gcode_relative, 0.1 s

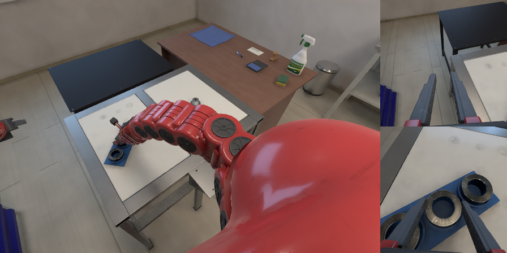R 784 -117 42, 65 10 -75, 15 -99 0, 66. L 888 177 273, 76 -16 -62, -18 -98 3, 27. Camera 147 -47 796, 50 -40 -77, -62 -78 0

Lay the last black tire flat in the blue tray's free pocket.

T1 G91 G1 X0.0 Y0.0 Z0.0 A0.0 B0.0 C0.0 S55.8
